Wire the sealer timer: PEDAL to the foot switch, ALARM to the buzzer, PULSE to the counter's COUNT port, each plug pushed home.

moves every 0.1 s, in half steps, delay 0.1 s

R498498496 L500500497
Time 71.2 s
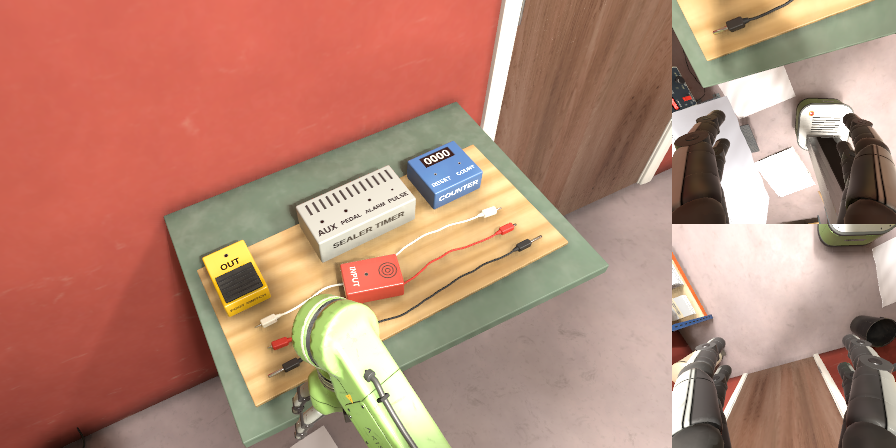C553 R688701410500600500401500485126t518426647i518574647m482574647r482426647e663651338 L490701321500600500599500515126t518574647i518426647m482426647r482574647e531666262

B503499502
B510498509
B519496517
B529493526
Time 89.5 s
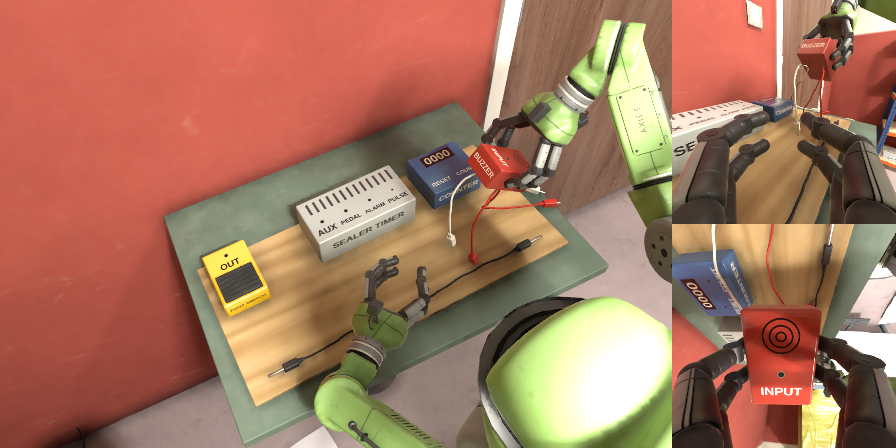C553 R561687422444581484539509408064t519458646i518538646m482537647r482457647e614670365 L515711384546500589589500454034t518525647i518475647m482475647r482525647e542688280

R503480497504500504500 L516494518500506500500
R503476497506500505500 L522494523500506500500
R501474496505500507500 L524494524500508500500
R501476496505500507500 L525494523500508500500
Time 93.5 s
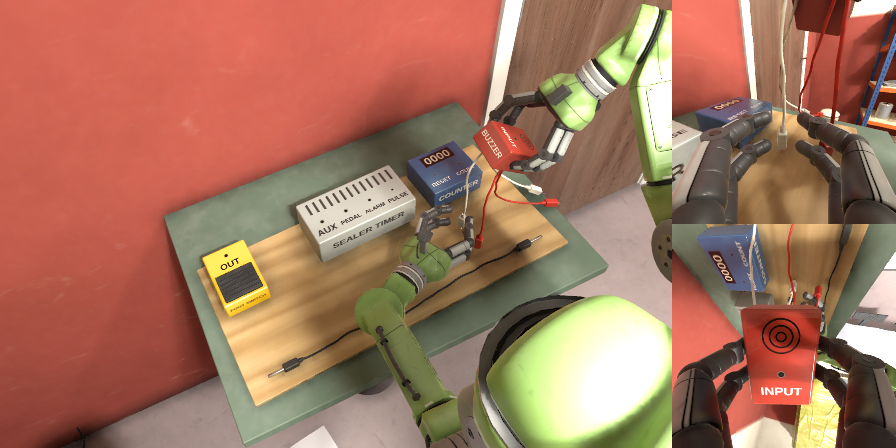C553 R561674422434574492537523410064t519458646i518538646m482537647r482457647e616670363 L542717415562508578578500438027t518522647i518478647m482478647r482522647e530690297

hold
hold
hold
hold
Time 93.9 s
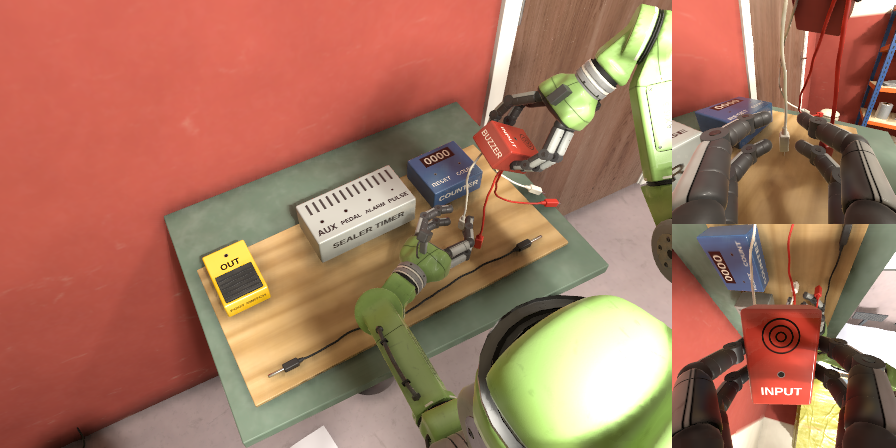C553 R561674422434574492537523410064t519458646i518538646m482537647r482457647e616670363 L542717415562508578578500438027t518522647i518478647m482478647r482522647e530690297

hold
hold
hold
L506500503
L512502511t500499500i500501500m500501500r500499500
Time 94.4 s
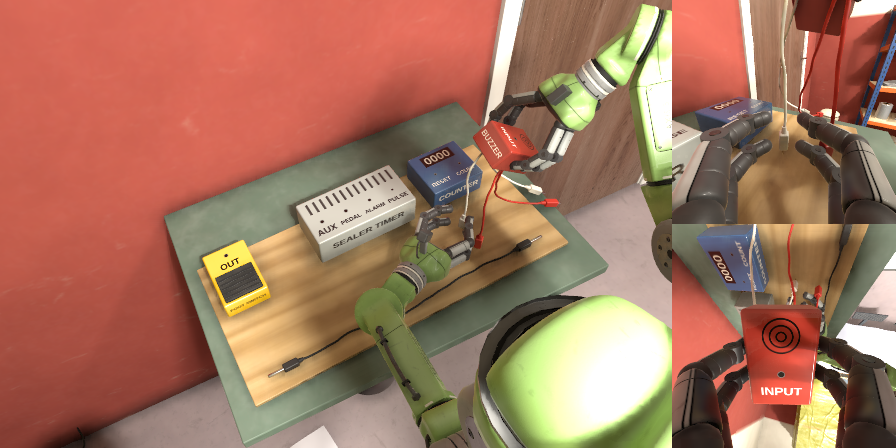C553 R561674422434574492537523410064t519458646i518538646m482537647r482457647e616670363 L542717415562508578578500438027t518522647i518478647m482478647r482522647e530690297

L518502516499500501500t500496498i500506498m500506498r500494498
L521502519t500499500i500502500m500502500r500499500
L516502515t500497499i500504499m500504499r500496499
L512502508t500495499i500507498m500507498r500492498
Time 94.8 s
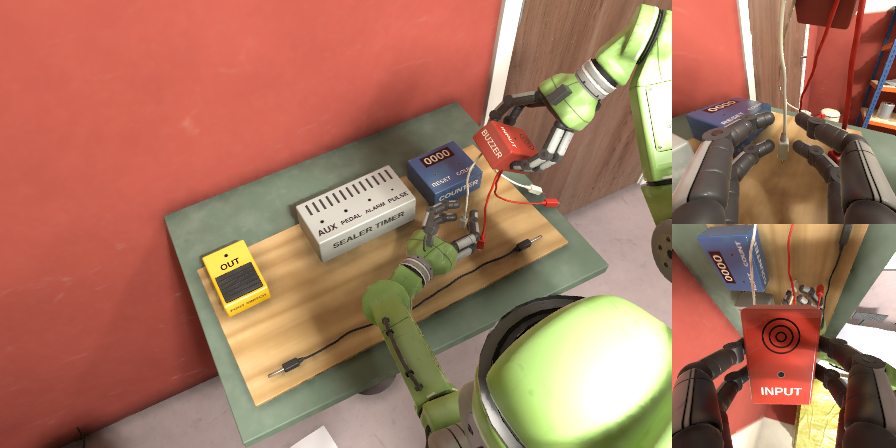C553 R561674422434574492537523410064t519458646i518538646m482537647r482457647e616670363 L545718419562509578578500438022t518519646i518481646m482481646r482519646e530690300

Lt500501501i500498501m500498501r500501501
L501498499
R501494496
Lt500501500
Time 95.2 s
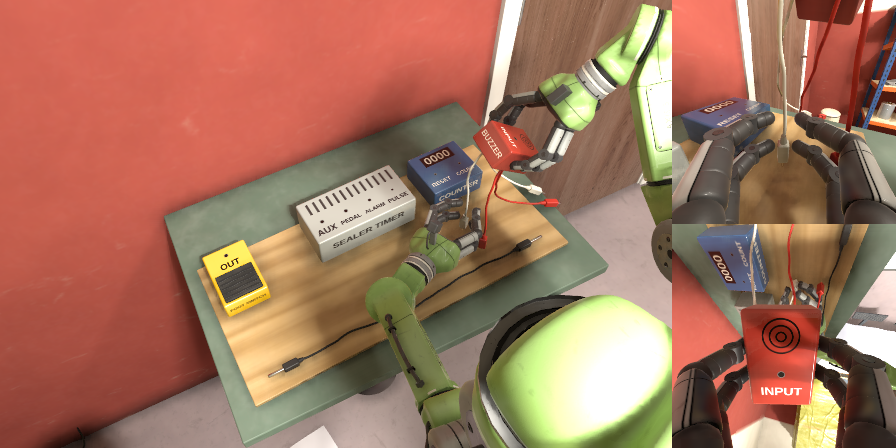C553 R561674422434574492537523410064t519458646i518538646m482537647r482457647e616670363 L546718420562509578578500438022t518519647i518481647m482481647r482518647e530690301

hold
Lr500501500
hold
hold
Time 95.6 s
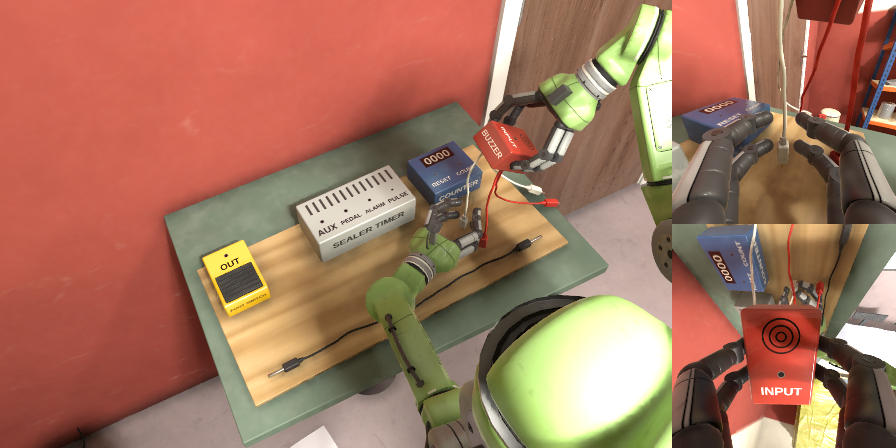C553 R561674422434574492537523410064t519458646i518538646m482537647r482457647e616670363 L546718420562509578578500438024t518520647i518480647m482480647r482520647e530690301

hold
hold
hold
hold
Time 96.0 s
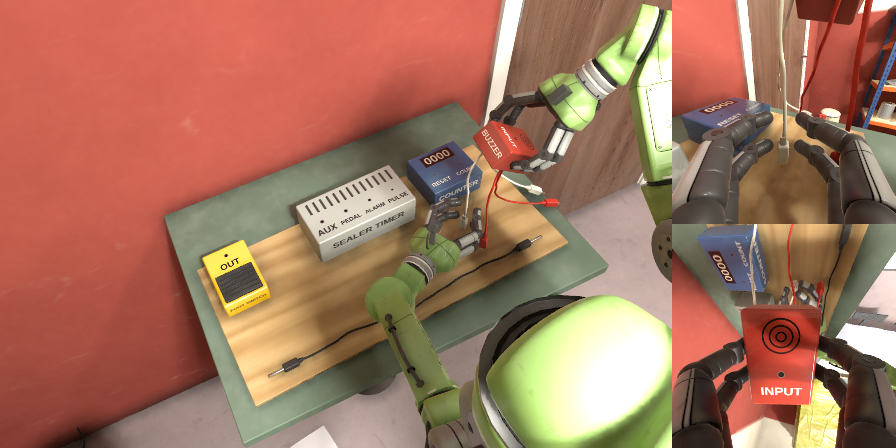C553 R561674422434574492537523410064t519458646i518538646m482537647r482457647e616670363 L546718420562509578578500438024t518520646i518480647m482480647r482520647e530690301

hold
L500498494t500499500i500501500m500501500r500499500
L498500493t500497500i500503500m500503500r500497500
Lt500497499i500505498m500505498r500495498
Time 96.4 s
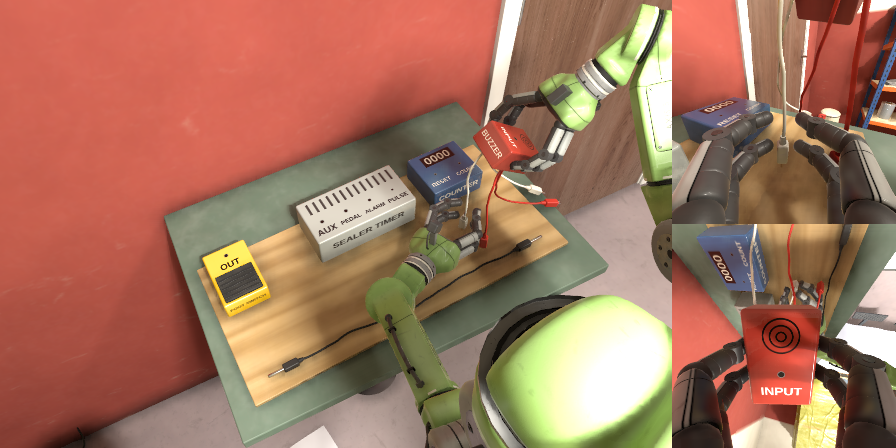C553 R561674422434574492537523410064t519458646i518538646m482537647r482457647e616670363 L546718420562509578578500438023t518519646i518480647m482480647r482520647e530690300

Lt500492498i500512496m500512496r500488496
Lt500498499i500503499m500503499r500497499
Lt500495499i500507498m500507498r500493498
Lt500491496i500513494m500516493r500484493
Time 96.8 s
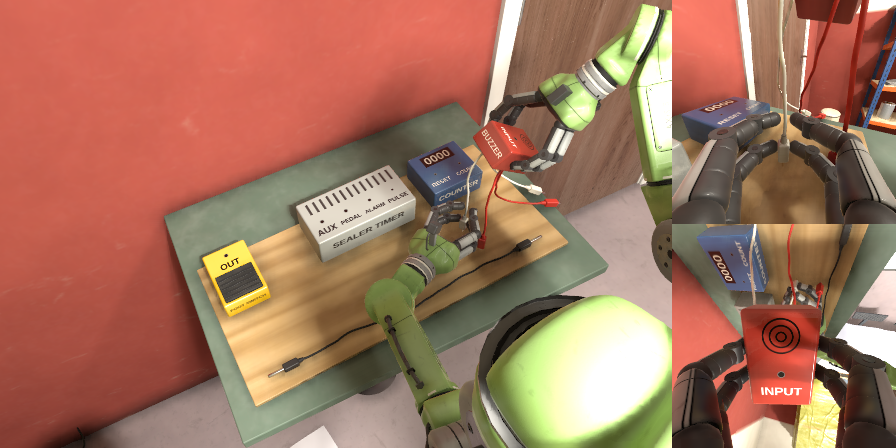C553 R561674422434574492537523410064t519458646i518538646m482537647r482457647e616670363 L546719419562509578578500438010t518514645i518488645m482486645r482514645e530690300

Lt500485493i500521489m500523488r500477488
Li500517492m500523489r500477489
Lt500490495i500515493m500522490r500478490
Lt500482491i500526485m500532482r500468482
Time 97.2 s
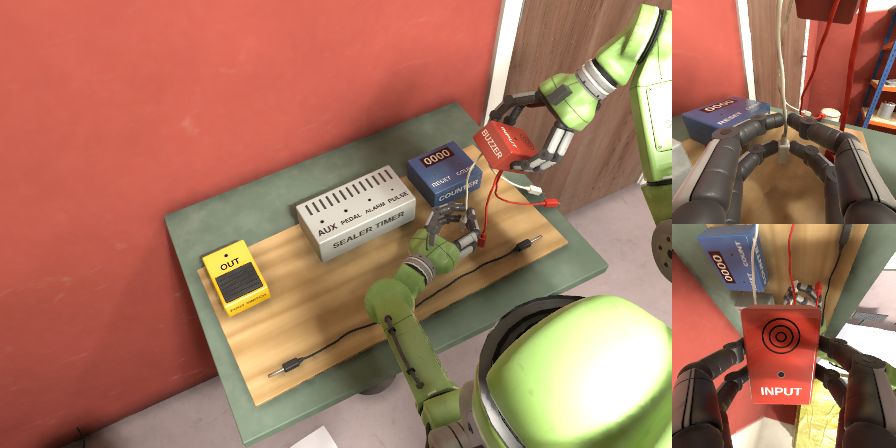C553 R561674422434574492537523410064t519458646i518538646m482537647r482457647e616670363 L546719419562509578578500438000t518509643i518493642m482488644r482512644e530690300

Lt500480489i500527483m500534480r500466480
Lm500533480
Lt500481490i500526484m500532481r500467481
Li500526485
Lt500482491i500525485m500531482r500468482
Lt500483491i500525486m500531483r500469483
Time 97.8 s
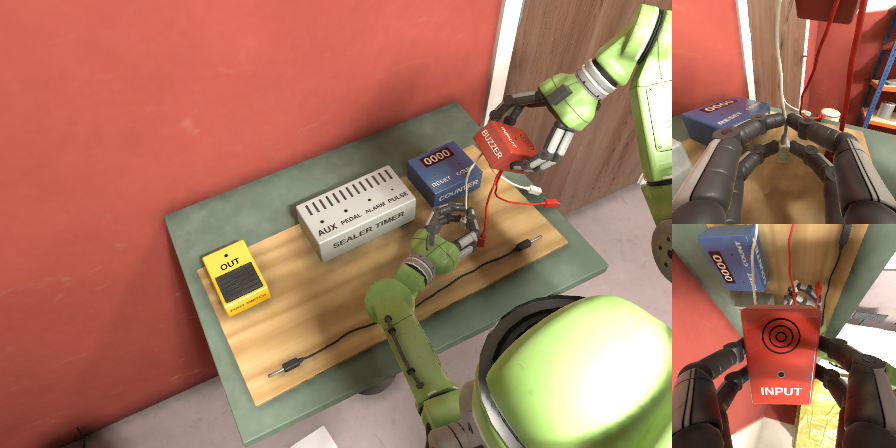C553 R561674422434574492537523410064t519458646i518538646m482537647r482457647e616670363 L546718419562509578578500438000t518508644i518493643m482489645r482512645e530690300

Li500524486m500530483
Lt500484492i500524487m500529484r500470484
L501500496t500485492i500523488m500528485r500471485
Li500522488r500472485
Lt500485493i500521489m500527486r500473486
Lt500486493i500520489m500526487r500474487e498492509
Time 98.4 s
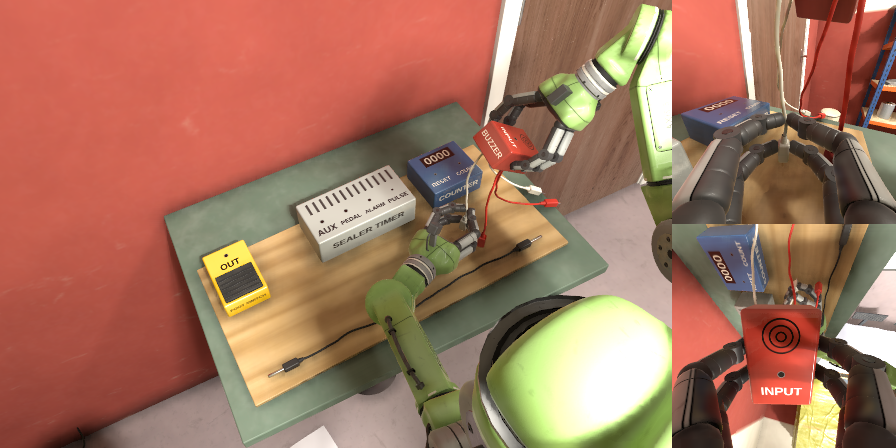C553 R561674422434574492537523410064t519458646i518538646m482537647r482457647e616670363 L546719419562509578578500438000t518509644i518493643m482488645r482512645e530690300

Li500519490m500525487
L500498497t500487494m500524488r500475488
Lt500488494i500518491m500524489r500476489
Li500517491m500523489r500477489
R498492496t500529493i501460486m501460486r501541488 Lt500488495i500516492m500522490
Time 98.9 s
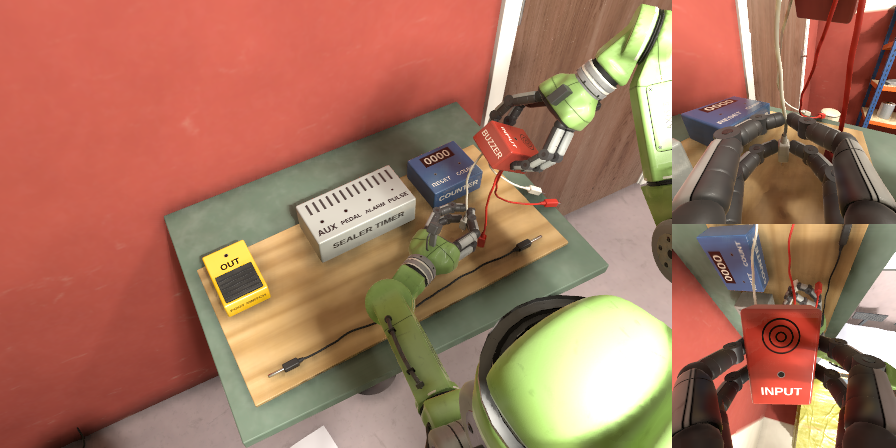C553 R562674422434574492537523410064t519458646i518538646m482537647r482457647e616670363 L546719419562509578578500438000t518509644i518493643m482488645r482512645e530689300

R495488493t500531492i501457485m501458485r501543487 Lt500489495r500478490
R494484492r501543487 Li500515493m500521490r500479490
R495484493i501457484m501457484r501543487 Lt500490495m500520491r500480491
R495484493 Lt500491496i500514494
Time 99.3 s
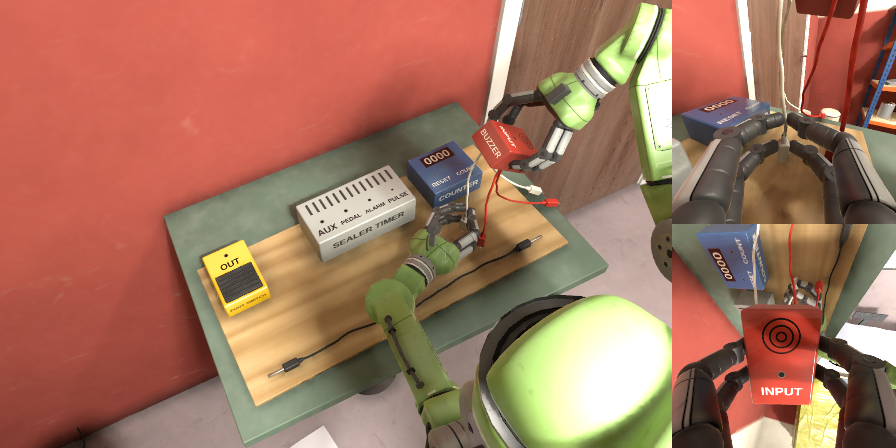C553 R561673421434574492537523410063t519459646i518538646m482537646r482458646e615670363 L546719419562509578578500438000t518509645i518493644m482488646r482512646e530689300

R495486493 Li500513494m500519492r500481492
R497486492 Lm500518492r500482492
R495484490 Li500512495
R495484490 Lt500492497i500511495m500517493r500483493
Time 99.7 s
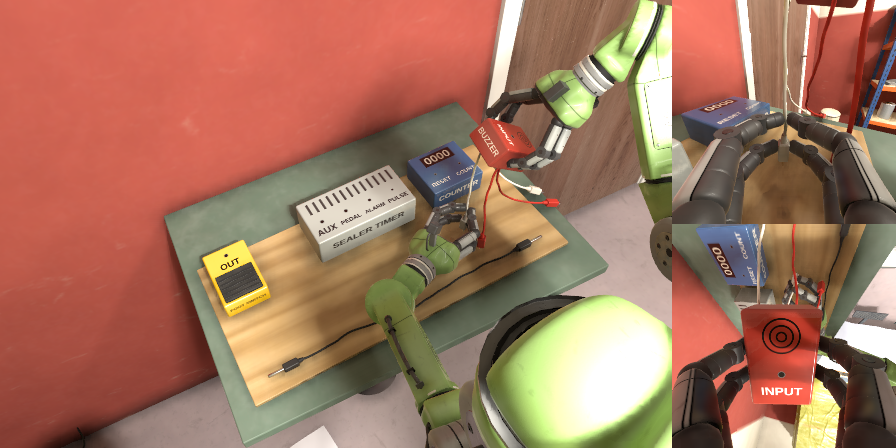C553 R559671420434574492537523410063t519459646i518538646m482537646r482458646e615669364 L546719419562509578578500438000t518509645i518493644m482488646r482512646e530689300

Lm500516493
Li500510496r500484494
Lt500493497m500515494r500485494
Lt500494497i500509496r500486494
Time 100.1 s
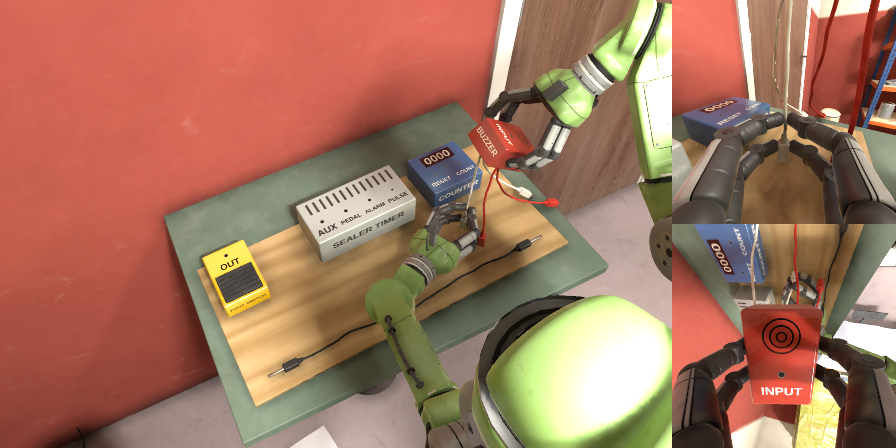C553 R559670419434574492537523410063t519459646i518538646m482537646r482458646e615668364 L546718419562509578578500438000t518509645i518493644m482488646r482512646e530689300

Li500508497m500513495r500487495
Lt500495498i500507498m500512496
R503490497 Li500506498r500488496
R501488496 Lt500496498m500512496
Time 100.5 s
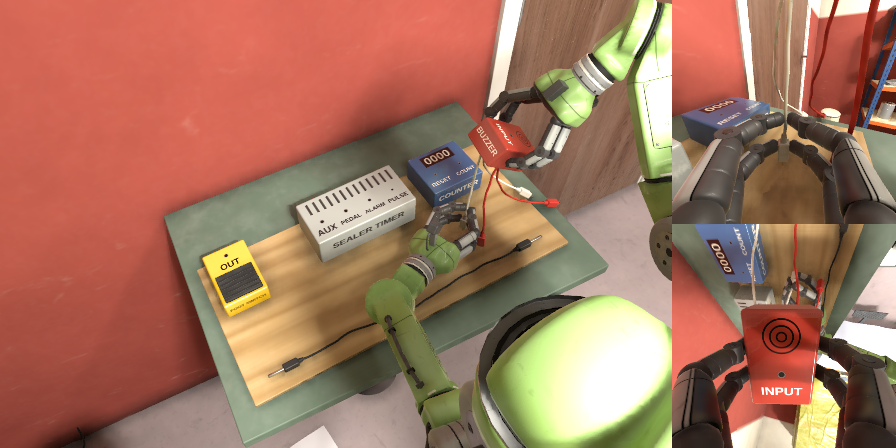C553 R559670420434574491537523410063t519459646i518538646m482537646r482458646e615668364 L546718419562509578578500438001t518510645i518493645m482487646r482512646e530689300

R501484496 Li500505498m500511496r500489496
R501482496 Lt500496498i500504498m500510496r500490496
R503484497 Lt500497499i500503499m500509497r500491497
hold
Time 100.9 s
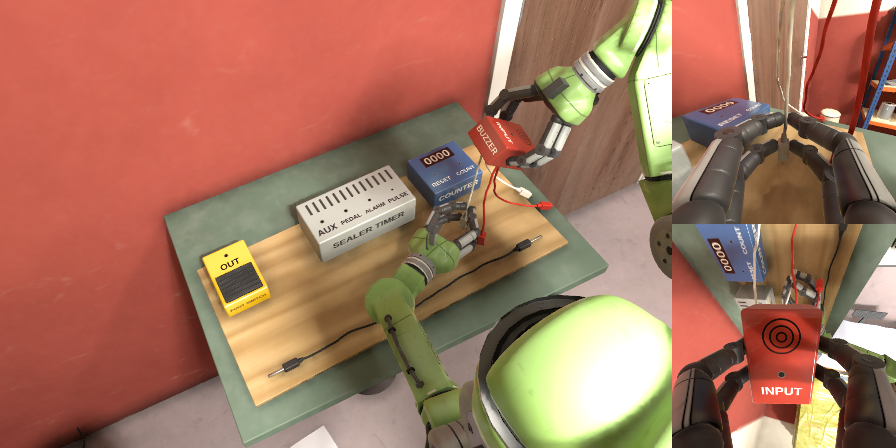C553 R559669419434575491537523410063t519459646i518538646m482537646r482458646e615667364 L546718420562509578578500438001t519510645i518493645m482487647r482513647e530689300

R503488497
Lr500492497
Lt499498499i500502499m500508497
R503488497 Li500501500m500507498r500493498
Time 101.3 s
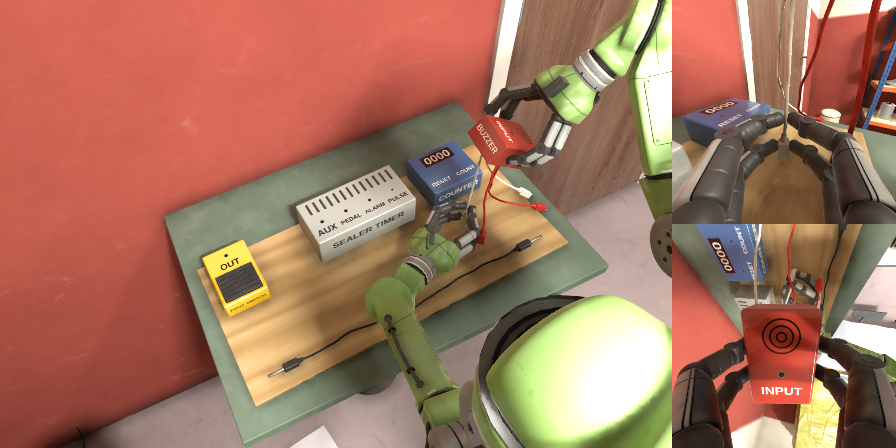C553 R559669419434575491537522410063t519459646i518538646m482537646r482458646e614667364 L546718420562508578578500438001t519510646i518493645m482487647r482513647e530689300

R503484497
R503482497 Lt500499500r500494498
R503484497 Li500501500m500506498
R503486497
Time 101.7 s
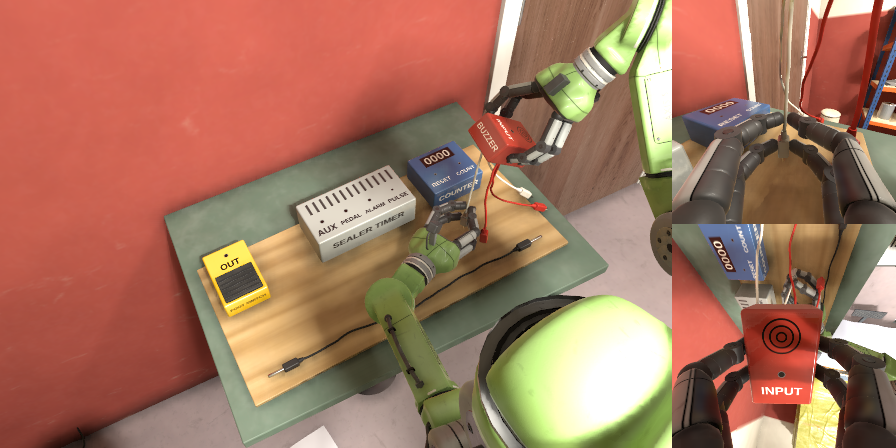C553 R559667419434575491537523410063t519459646i518538646m482537646r482458646e614666364 L546718420562509578578500438002t518510646i518492645m482487647r482513647e530689300

Li500501500m500505498r500495498
Li500499500
Lt499500500m500504499r500496499
hold
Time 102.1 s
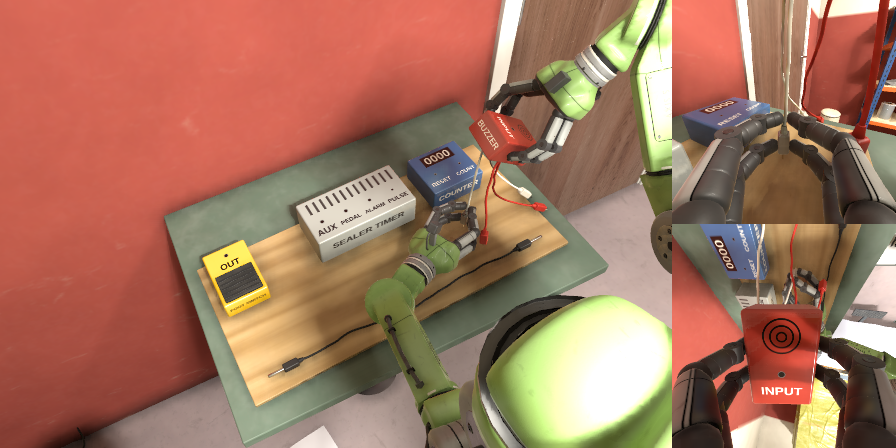C553 R559666419434575491537523410063t519459646i518538646m482537646r482458646e614666364 L546718419562509578578500438003t519510646i518491646m482487647r482513647e530689300

hold
Lm500504499r500496499
Lr500497499
Li500499501
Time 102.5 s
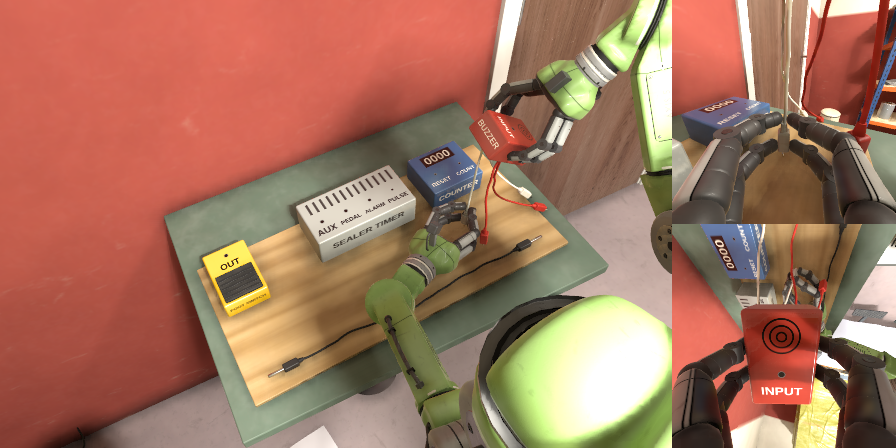C553 R559666419434574491537523410063t519459646i518538646m482537646r482458646e614666364 L546718419562509578578500438003t518510646i518491646m482486648r482513647e530689300

hold
hold
L496490496t501501501i500499500m500502499r500498499
L493480493r500497499
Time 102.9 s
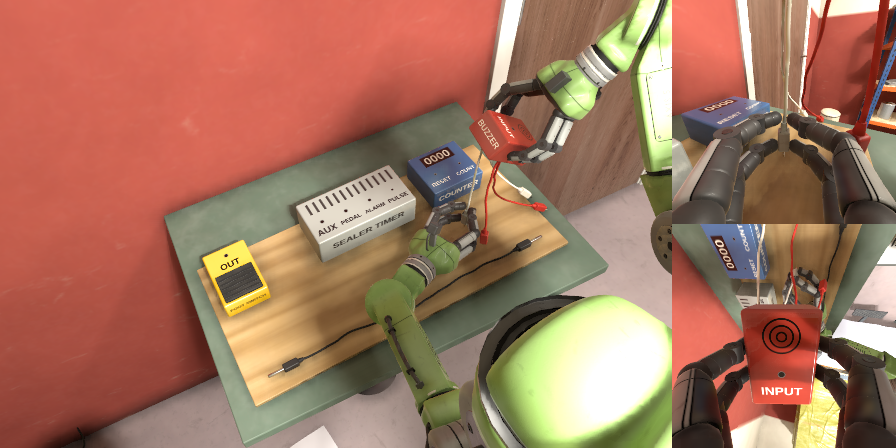C553 R559666419434574492537523410063t519459646i518538646m482537646r482458646e614666364 L546719419562509578578500438005t518510646i518490647m482487648r482514647e530689300

Ri501456484m501457484r501543487 L491470492m500503498
L490462493
L493470493m500504498r500496498
Ri501456484m501457484r501543487 L495480493t500503500i500497500m500502499r500498499
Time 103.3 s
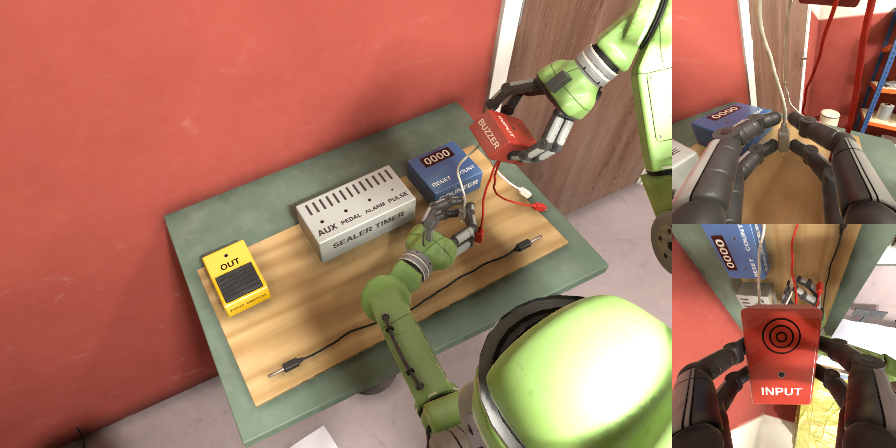C553 R559666419434574492537523410063t519459646i518538646m482537646r482458646e615666364 L544712418562509578579500438006t519511647i518489646m482487647r482514647e531688298

Ri501456484m501457484r501543487 Lt500505500i500495500m500498499r500501499
Ri501456484m501457484r501543487 Li500495500r500502499
Ri501456484m501457484r501543487 Lm500498499
Ri501456484m501457484r501543487 Lr500502500
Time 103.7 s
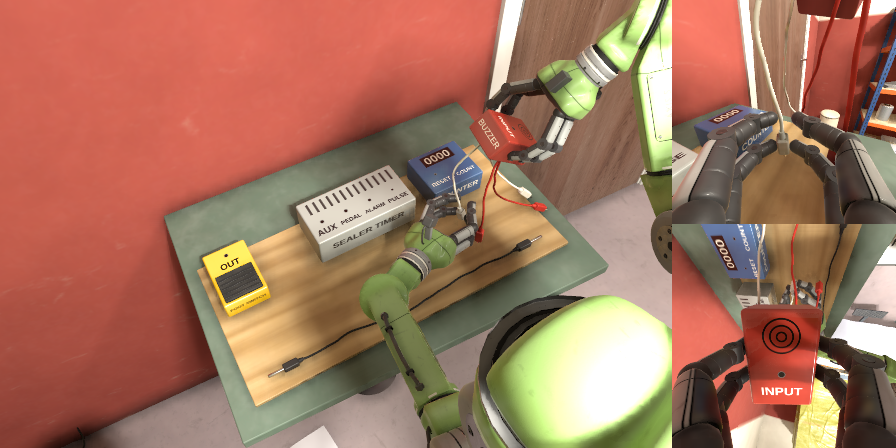C553 R559666419434574492537523410063t519459646i518538646m482537646r482458646e615666364 L544711418562509578578500438015t519516647i518484646m482485646r482515646e531688298

Ri501456484m501457484r501543487 Lm500499500
Ri501456484m501457484r501543487 Lm500499501
Ri501456484m501457484r501543487
Ri501456484m501457484r501543487
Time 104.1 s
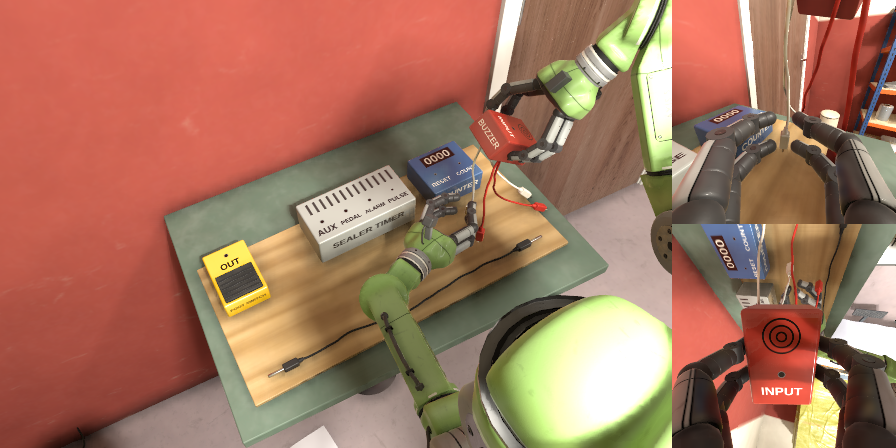C553 R559666419434574492537523410063t519459646i518538646m482537646r482458646e615666364 L544711418562509578578500438016t519516647i518484647m482483646r482516646e531688298

Ri501456484m501457484r501543487
Ri501456484m501457484r501543487
Ri501456484m501457484r501543487
Ri501456484m501457484r501543487
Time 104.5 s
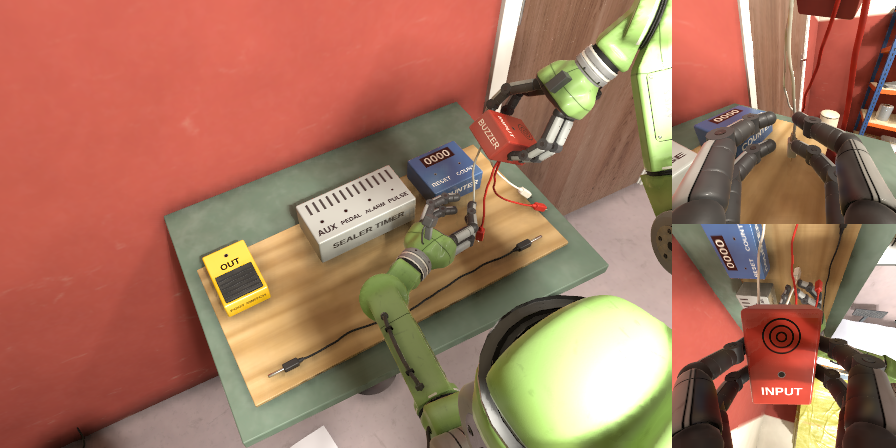C553 R559666419434574492537523410063t519459646i518538646m482537646r482458646e615666364 L544711418562509578578500438016t519516647i518484647m482483647r482516646e531688298

Ri501456484m501457484r501543487
Ri501456484m501457484r501543487
Ri501456484m501457484r501543487
Ri501456484m501457484r502543487
